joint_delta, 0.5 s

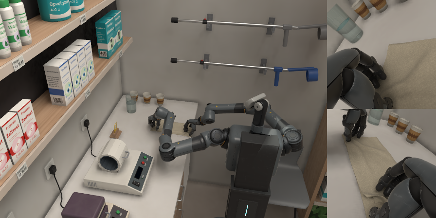R joints 106 -6 -83 65 -105 40 -115, 344 411 928, -14 28 -95, 70 70 11, 30, tips 18 23 123, 26 70 125, 6 71 124, -13 40 66. L joints -49 66 46 117 54 -65 44, 358 653 927, 1 2 -100, -73 -69 -2, 30, tips 17 -25 123, 26 -75 124, 6 -68 124, -13 -40 67. Torso joints 580. Camera -1418 226 2238, 83 17 -54, 20 -98 0

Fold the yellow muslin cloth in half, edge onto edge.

R503502498507492500510485t500507500i500496500m500498500r500500498 L499498500500499501499470t501482497i499510500m500510498r500500494
